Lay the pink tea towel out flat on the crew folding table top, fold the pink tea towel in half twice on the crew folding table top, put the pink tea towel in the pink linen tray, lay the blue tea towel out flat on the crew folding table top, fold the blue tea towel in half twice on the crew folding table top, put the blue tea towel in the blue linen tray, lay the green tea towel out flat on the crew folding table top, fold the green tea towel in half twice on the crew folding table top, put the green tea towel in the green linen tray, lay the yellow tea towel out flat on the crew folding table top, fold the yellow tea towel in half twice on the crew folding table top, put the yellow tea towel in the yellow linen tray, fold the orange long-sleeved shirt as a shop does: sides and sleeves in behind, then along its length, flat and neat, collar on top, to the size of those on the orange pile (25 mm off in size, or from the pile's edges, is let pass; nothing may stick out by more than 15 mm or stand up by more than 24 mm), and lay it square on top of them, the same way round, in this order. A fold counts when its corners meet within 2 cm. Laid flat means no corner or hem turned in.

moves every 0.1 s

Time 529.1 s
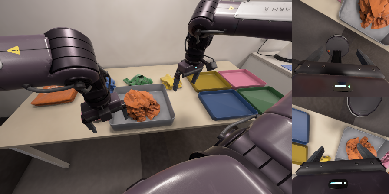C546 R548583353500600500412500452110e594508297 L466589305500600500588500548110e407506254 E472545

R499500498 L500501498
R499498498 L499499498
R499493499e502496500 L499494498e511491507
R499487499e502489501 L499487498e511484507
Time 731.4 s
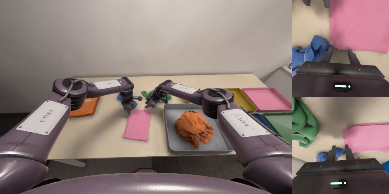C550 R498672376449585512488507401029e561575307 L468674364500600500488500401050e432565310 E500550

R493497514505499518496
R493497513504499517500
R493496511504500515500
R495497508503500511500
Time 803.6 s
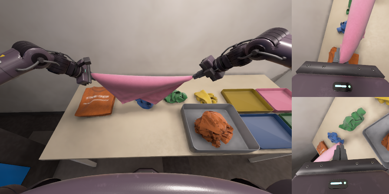C550 R568594369462582542570556455001e622530268 L433600371537578550521545413002e376545268 E500550

R500521495 L501521497
R501525494 L501524496
R500526494 L501525496
R500528493 L500527495
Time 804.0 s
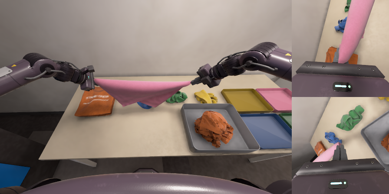C550 R568604367462582542570556455001e624535268 L434610370537579550521545413002e376547268 E500550

R500527493 L500527494
R500526489 L500526490499500500500
R500525485499500499500 L501525484498501501500
R500524480499500498500 L500524477498502502500
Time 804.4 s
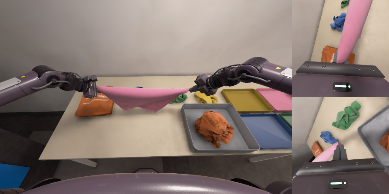C550 R568615362463583541570554454001e625539266 L434621365536580548520544412002e375550266 E500550

R499522476499499498500 L499523471497502502500e496500491
R499522473498499498500e505509491 L499523468496501502500
R499522473498499498500 L500525468496502502500
R500523473498499498500 L500527469496502502500
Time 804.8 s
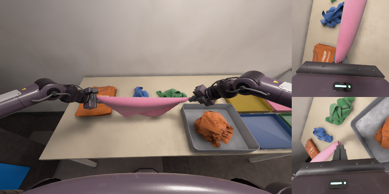C550 R567625351464585539573551454001e627544262 L434632352535583543516539410002e373552261 E500550

R500521474498499498500 L500526470496502502500
R499522473498500498500 L500526470496502502500
R498521473498500498500 L500526470496502503500
R499520474497499498500 L499526470495502503500
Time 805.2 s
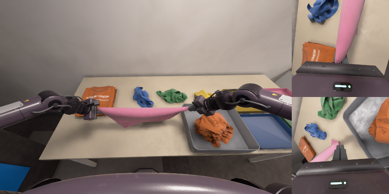C550 R567634340467587536574547453001e629547257 L434643339533587536513534407002e372554257 E500550

R499520475497498498500 L498527471495501503500
R498518478497499499500 L499527474496501503500
R497517480496499500500e501507497 L500527476496502504500e500502501
R498517482496499500500 L500526476496502504500e502501506
